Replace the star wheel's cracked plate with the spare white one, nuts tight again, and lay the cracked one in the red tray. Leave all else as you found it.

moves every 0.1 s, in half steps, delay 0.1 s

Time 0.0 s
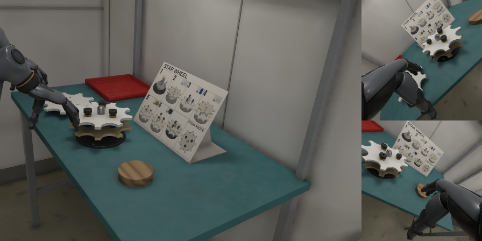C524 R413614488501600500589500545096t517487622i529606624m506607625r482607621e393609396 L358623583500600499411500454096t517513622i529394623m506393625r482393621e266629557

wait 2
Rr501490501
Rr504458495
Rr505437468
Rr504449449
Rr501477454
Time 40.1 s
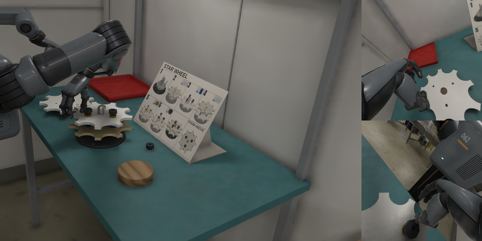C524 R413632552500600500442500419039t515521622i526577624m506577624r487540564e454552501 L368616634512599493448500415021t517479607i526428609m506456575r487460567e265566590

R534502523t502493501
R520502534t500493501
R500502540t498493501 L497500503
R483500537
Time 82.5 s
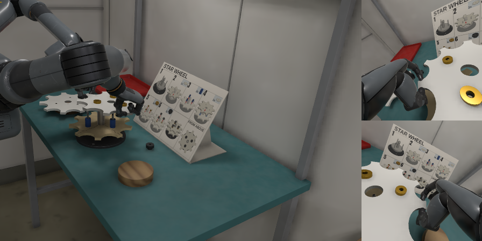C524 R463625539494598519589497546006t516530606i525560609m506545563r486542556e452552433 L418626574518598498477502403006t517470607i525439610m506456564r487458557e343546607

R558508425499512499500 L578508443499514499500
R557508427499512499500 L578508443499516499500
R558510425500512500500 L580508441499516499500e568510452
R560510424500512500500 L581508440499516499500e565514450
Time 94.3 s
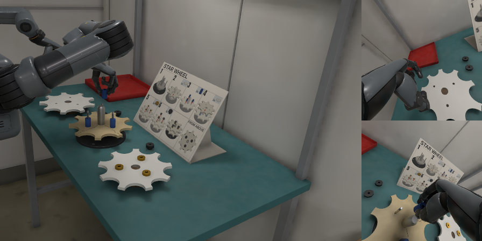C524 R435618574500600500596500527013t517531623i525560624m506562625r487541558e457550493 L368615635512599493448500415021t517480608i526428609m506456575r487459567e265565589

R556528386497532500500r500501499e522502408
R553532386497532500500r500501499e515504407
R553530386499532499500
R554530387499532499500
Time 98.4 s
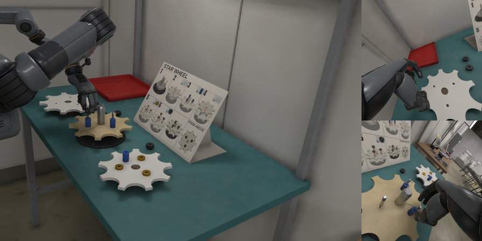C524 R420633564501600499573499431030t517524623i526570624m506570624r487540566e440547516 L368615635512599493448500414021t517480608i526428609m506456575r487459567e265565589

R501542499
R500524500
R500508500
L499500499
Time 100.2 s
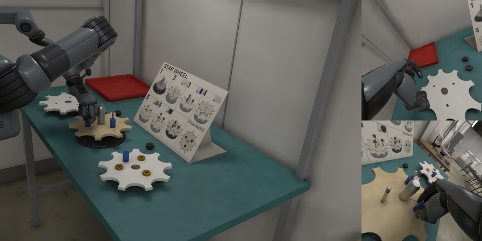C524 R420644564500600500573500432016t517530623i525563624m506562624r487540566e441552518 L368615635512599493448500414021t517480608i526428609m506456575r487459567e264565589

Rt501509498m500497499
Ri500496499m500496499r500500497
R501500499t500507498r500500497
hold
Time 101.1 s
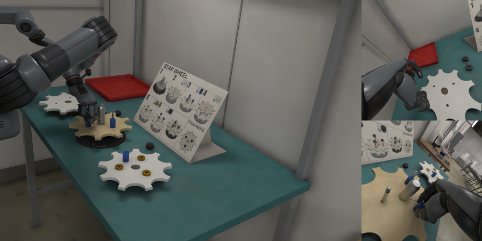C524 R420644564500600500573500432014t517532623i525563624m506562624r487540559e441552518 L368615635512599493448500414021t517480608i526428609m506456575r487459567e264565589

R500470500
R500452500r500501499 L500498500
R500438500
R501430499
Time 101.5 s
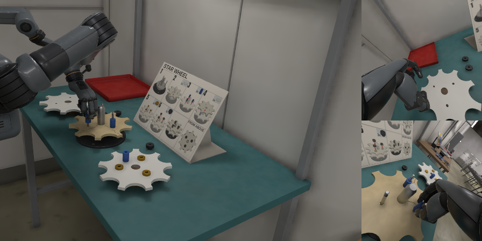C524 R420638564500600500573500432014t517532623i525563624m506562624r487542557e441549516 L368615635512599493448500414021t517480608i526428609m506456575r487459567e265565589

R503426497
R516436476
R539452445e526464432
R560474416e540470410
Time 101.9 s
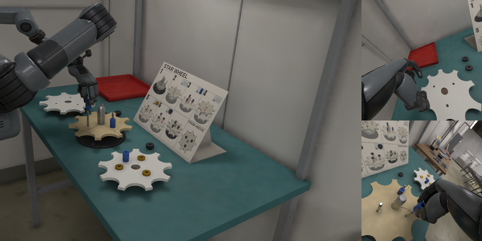C524 R422623562500600500573500432014t517532623i525563624m506562625r487542557e442542509 L368615635512599493448500415021t517480608i526428609m506456575r487459567e265565589

R573498397t500509498i500495499m500495498r500501499e547484397
R577514390t500510497i500494498e546496387
R576518389t501511497m500494497e539506383
R574518390e531514374
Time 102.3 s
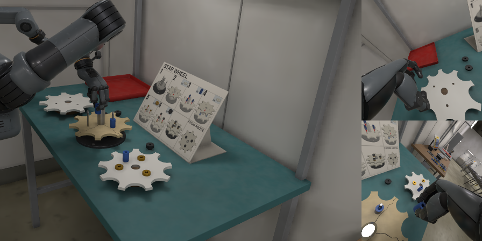C524 R437621541500600501573501432014t517532623i525562624m506562624r486543556e451538487 L368615635512599493448500415021t517480608i526428609m506456575r487459567e265565589

R576518392e521520370 L497500500
R576518392e508528366
R576518389e495540361
R576528389e484552364
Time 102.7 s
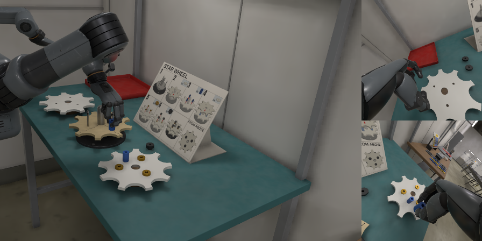C524 R453625518500600501573501432013t517532623i525562624m506561624r486543556e456542458 L368615635512599493448500415021t517480608i526428609m506456575r487459567e264565589

R571542396
R557560416 L501500501
R539578442
R523576469e507524493 L499502501
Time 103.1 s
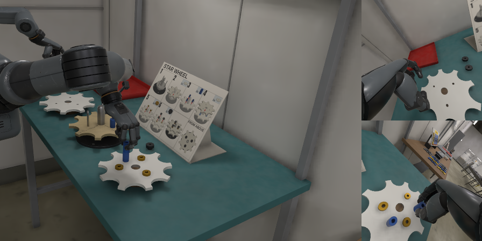C524 R468634496499600501573501432013t517532623i525562624m506561624r486543556e452554431 L368615635512599493448500415021t517480608i526428609m506456575r487459567e265565589

R511560489e514516509 Le499506501
R503542497e514510514
R499530499 L500498500
R500520497
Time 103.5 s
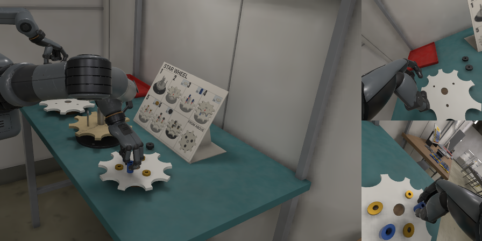C524 R471647492500600500573500432013t517532623i525562624m506561624r486543556e454558432 L368615635512599493448500415021t517480608i526428609m506456575r487459567e264566589

L501500499
hold
hold
hold
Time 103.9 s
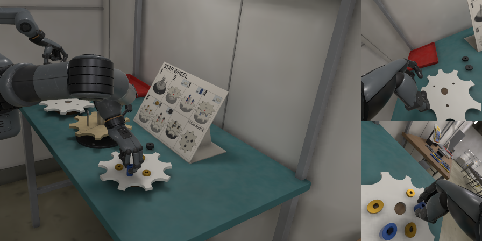C524 R471649492500600500573500432013t517532623i525562624m506561624r486543556e455559433 L368615635512599493448500414021t517480608i526428609m506456575r487459567e264566589

Rt500506498i500498499m500498499
R501500499t500501500i500499500m500499500
Rt500499500i500501500m500501500
R500498500t500498500i500502500m500502500
Rt500498500i500502500m500502500
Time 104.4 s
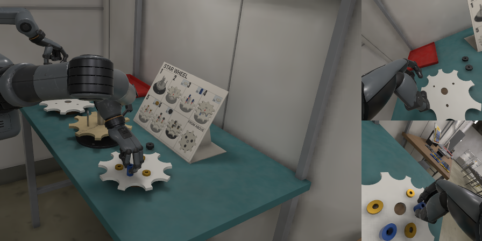C524 R471649492500600500573500432016t517530623i525563624m506562624r486543556e455559433 L368615635512599493448500414021t517480608i526428609m506456575r487459567e264566589

R500494500t500498500i500503500m500503500
R500476500t500495500i501506500m500506500r500498504
R499456504t500495500i500504500r500497506
R489438528500504500500i500503500r500498507
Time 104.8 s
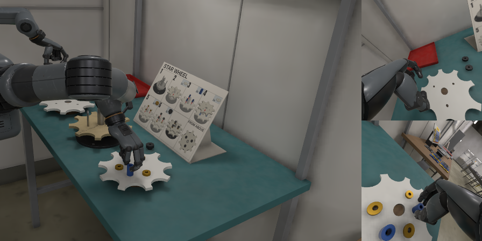C524 R471646492500600500573500432025t517526623i525568624m506567624r487542558e454559432 L368615635512599493448500415021t517480608i526428609m506456575r487459567e264566589

R480426559500510500500r500499506
R470438592499516501500m500501500r500500504
R462458613499518501500r500500503e536454633 L499502504
R458470620500520500500e525462644
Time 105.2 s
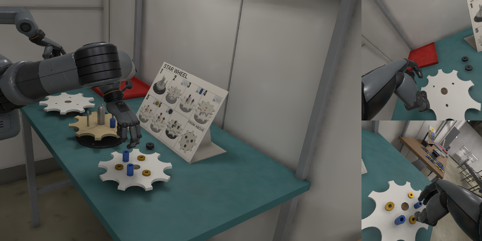C524 R466632507500600500567500426029t517524623i526569624m506569624r487540565e457553442 L368615635512599493448500415021t517480608i526428609m506456575r487459567e265566589

R457472621501520499500e512474640
R455472620500520500500e501486634
R457472619501520501500e486490629 L501498499
R458474620501520501500e468482624
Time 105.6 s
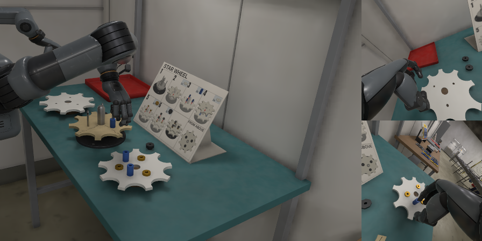C524 R456625533500600499555499416029t517524623i526569624m506570624r487540566e460547473 L368615635512599493448500414021t517480608i526428609m506456575r487459567e264566589

R458478620503520500500e450476623
R460496619501520499500e447496620
R463520607501518499500e458526609
R474552573503512500500e477542579
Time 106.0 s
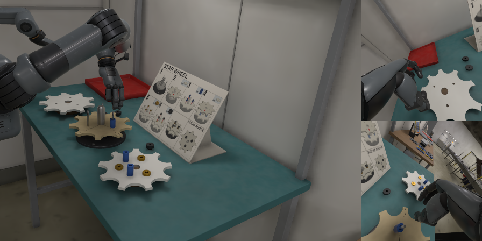C524 R447623558500600499541499409029t517524623i526569624m506570624r487540566e451544499 L368615635512599493448500414021t517480608i526428609m506456575r487459567e265566589

R488574537503506500500
R500574511
R503560500
R501550499
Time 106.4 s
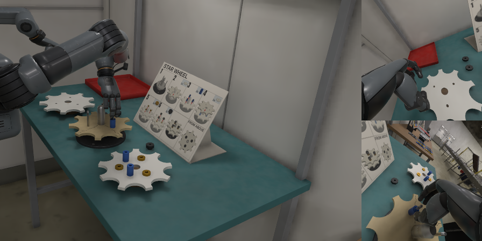C524 R444637566500600499537499407029t517524623i526569624m506570624r487540566e447554512 L368615635512599493448500414021t517480608i526428609m506456575r487459567e264566589

R500542500
R500524500
R500508500 L499500499
hold
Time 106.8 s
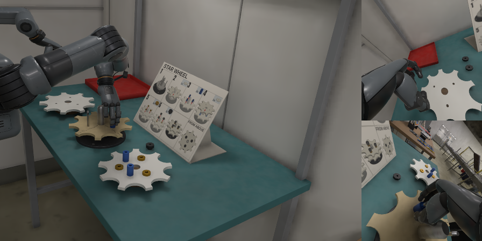C524 R444644566500600499537499407029t517524623i526569624m506570624r487540566e448558514 L368615635512599493448500415021t517480608i526428609m506456575r487459567e265566589

hold
L500500500
hold
hold
hold
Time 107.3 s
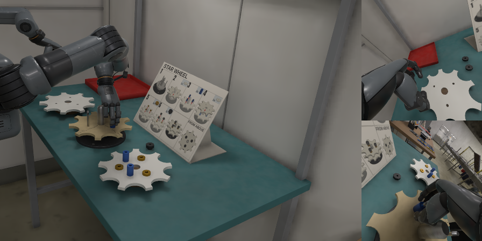C524 R444644566500600500537500407029t517524623i526569624m506570624r487540566e448558514 L368615635512599493448500415021t517480608i526428609m506456575r487459567e264566589

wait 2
R501500499t500502500m500498500
R503500500t500504500i500497500m500496500
R503500500t500504500
Rt500504500m500496500
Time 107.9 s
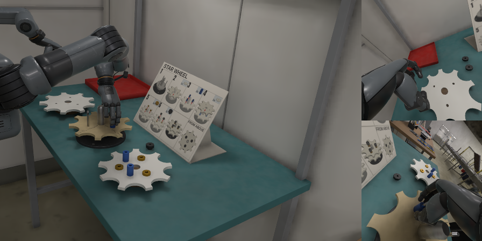C524 R445644566500600500537500407025t517526623i525568624m506567624r487540566e448558514 L368615635512599493448500414021t517480608i526428609m506456575r487459567e264566589

Rt500503500i500497500m500496500
Rt500503500
Rt500503500i500497500m500496500
Rt500499500i500497500m500501500
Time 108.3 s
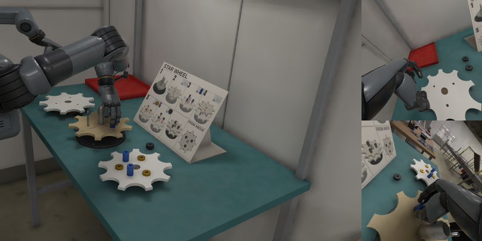C524 R445644566500600500537500407018t517530623i525565624m506564624r487540566e448558514 L368615635512599493448500414021t517480608i526428609m506456575r487459567e264566589

R500498500
R500494500i500497501m500501500
R500480500i500497500
R500462500i500496500
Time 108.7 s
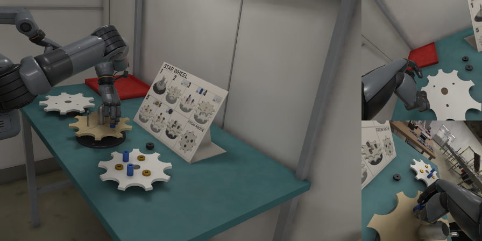C524 R445643566500600500537500407018t517529623i525562625m506564624r487540566e448558514 L368615635512599493448500414021t517480608i526428609m506456575r487459567e264566589

R500446500t500503500i500499500m500499500
R501434499t500508498i500498499m500497499r500500498
R500430497t501513497i500496498m500494498r500500497
R506432492t500502500i500498500m500496500r500500501e494462477
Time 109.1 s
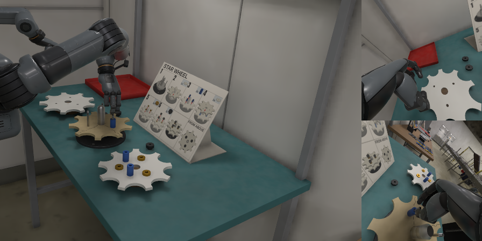C524 R445630566500600500537500407010t517534623i525558624m506562624r487540565e448553511 L368615635512599493448500414021t517480608i526428609m506456575r487459567e264566589

R527446462t500499502m500497501r500500502
R550466428t499498502m500498501
R566490404t500499500m500500501 L503498497
R576510394t500506498i500496499m500497499r500500498
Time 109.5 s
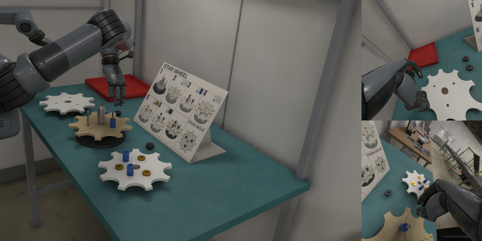C524 R452620556500600500538500407006t517535624i524557624m506558624r487540567e450545501 L367615635512599493448500414021t517480608i526428609m506456575r487459567e264566589

R578520392t500502500i500499500m500499500r500499500e530494400
R574520393t500506499i500498500m500497499r500500499e522498400
R573518394t501509497i500497499m500496498r500500497e516504400
R573522394t500498501i500502501m500501501r500501501e511512402 L497500500
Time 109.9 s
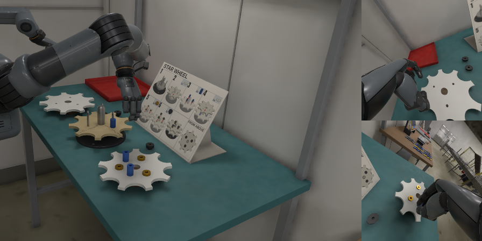C524 R469624532500600500538500407000t517540622i524555624m506556624r487540566e457544478 L368615635512599493448500415021t517480608i526428609m506456575r487459567e265566589

R571538399m500502501r500500502e508518414
R566554407e506524429
R547570434e507526462
R527580459e513534487
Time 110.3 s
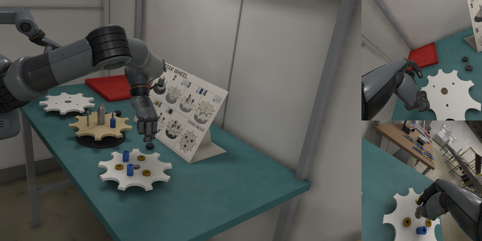C524 R484634511500600500537500407003t517537624i524557625m506557624r487540567e459547459 L368615635512599493448500415021t517480608i526428609m506456575r487459567e264566589

R513568482e517536500
R504548496500500500500e513526507
R500534500
R499526499
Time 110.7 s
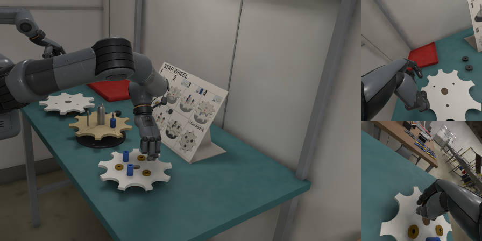C524 R486647508500600500537500407004t517537624i524557625m506557624r487540567e462554458 L368615635512599493448500414021t517480608i526428609m506456575r487459567e264566589

R499512499
hold
R500500500
hold
R500496500t500497500i500502500m500502500
R499476501t500492500i501507500m500508500
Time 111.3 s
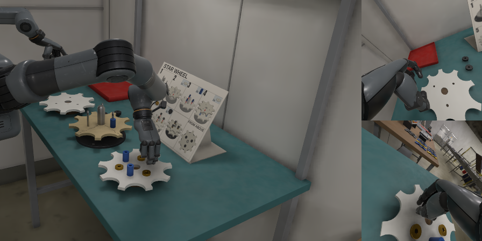C524 R486650508500600500537500407004t517537624i524557625m506557624r487540567e463555459 L368615635512599493448500414021t517480608i526428609m506456575r487459567e264566589

R496450507500502500500t500487500i501512500m500513500
R483422525500504500500 L500500500
R466408548500508500500
R444422577500514500500
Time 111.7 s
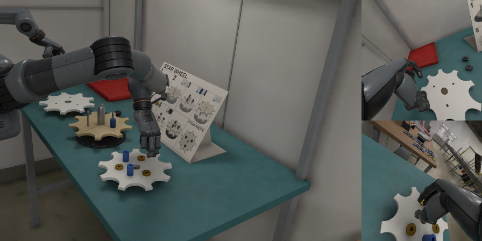C524 R485640510500600500536500407026t517526624i525568625m506568624r487540567e461552457 L368615635512599493448500415021t517480608i526428609m506456575r487459567e264566589

R430448600499516499500e497478590 L499500501
R424466611497518500500e494484610
R421474614499520501500e488494613
R421478611501520501500
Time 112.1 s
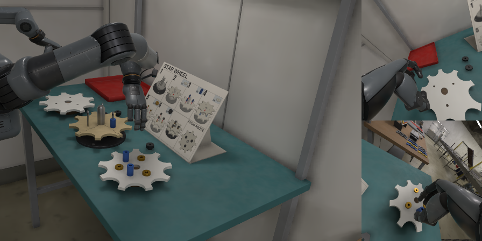C524 R471626530501600500525499403030t517524624i526570625m506570624r487540567e460548474 L368615635512599493448500414021t517480608i526428609m506456575r487459567e264566589

R420480610503518500500e471504607
R420488610500518500500e455500611
R423504607500518500500e451512607 L500500500
R443540582503514500500e467532583
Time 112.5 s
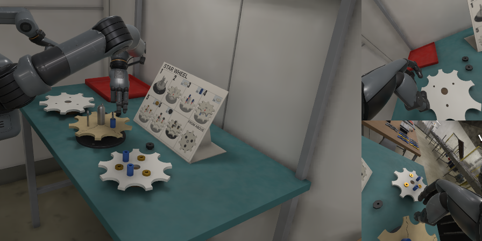C524 R453622553500600499511499401030t517524624i526570625m506570624r487540567e453548498 L368615635512599493448500414021t517480608i526428609m506456575r487459567e264566589

R467574549503508500500
R487578521
R497568503501502501500
R500556497
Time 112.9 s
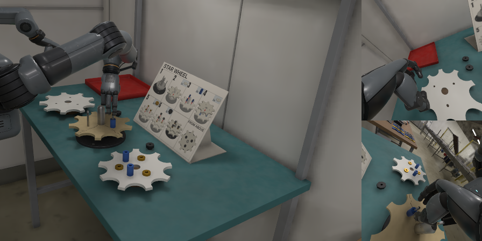C524 R444634566500600499504499400030t517524624i526570625m506570624r487540567e448556513 L368615635512599493448500414021t517480608i526428609m506456575r487459567e264566589

R501544499
R500526500
hold
R500500500
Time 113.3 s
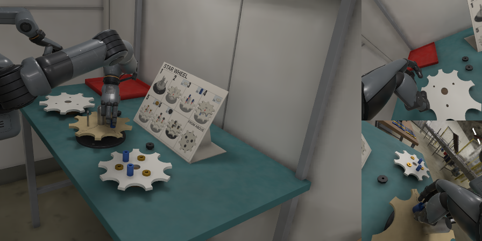C524 R444644566500600499503499400030t517524624i526570625m506570624r487540567e449561514 L368615635512599493448500415021t517480608i526428609m506456575r487459567e264566589

hold
hold
hold
hold
R501500501t500506500i499493500m500495500
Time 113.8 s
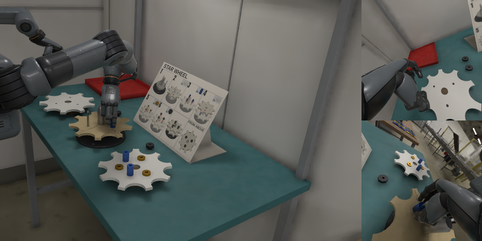C524 R444644566500600499503499400030t517524624i526570625m506570624r487540567e449561514 L368615635512599493448500414021t517480608i526428609m506456575r487459567e264566589

hold
R501502501t500506500i499493499m500495500
Rt500505500i499493499m500495500
R501500499t500504500i500498500m500495500
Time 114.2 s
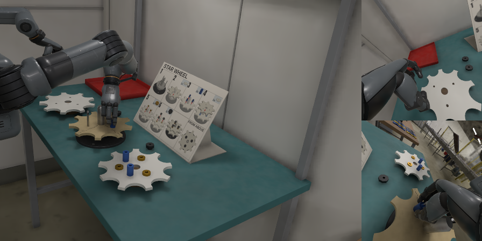C524 R444644566500600499503499400019t517529624i525563625m506566624r487540567e449562515 L368615635512599493448500414021t517480608i526428609m506456575r487459567e264566589

Rt500502500m500495500
Rt500504499i500498499m500499499
Rt501509497i500495498m500498498r500500498
R500498500t501510497m500497498r500500497
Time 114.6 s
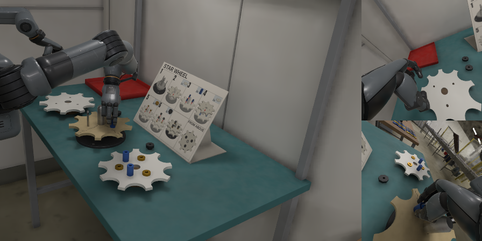C524 R445644566500600499503499400015t517531624i525561625m506563625r487540567e449562514 L368615635512599493448500414021t517480608i526428609m506456575r487459567e264566589

R500494500
R500478500t501509498i500495499m500496499r500500497
R500462500r500500497
R500446500i500494498m500495498r500500497
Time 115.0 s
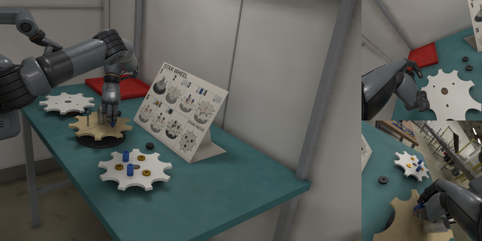C524 R445642566500600499503499400014t517532623i525561625m506563624r487540564e449561514 L368615635512599493448500414021t517480608i526428609m506456575r487459567e264566589

R499434499t501510497r500500497
R501428499r500500497
R506430492e494460480
R527446462t501511497r500501498
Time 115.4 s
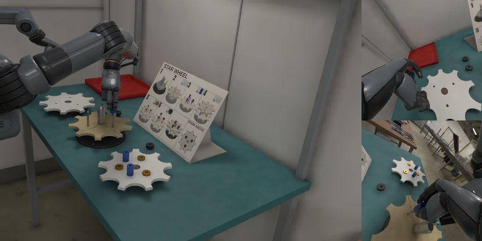C524 R445627566500600500503500400013t517532624i525560624m506562624r487540559e449554511 L368615635512599493448500414021t517480608i526428609m506456575r487459567e264566589

R550466428
R569490404500500500500t502512496m500495498r500501499
R577510393t502513496i499493498m500494498r500501499
R577520390r500501499e530492403
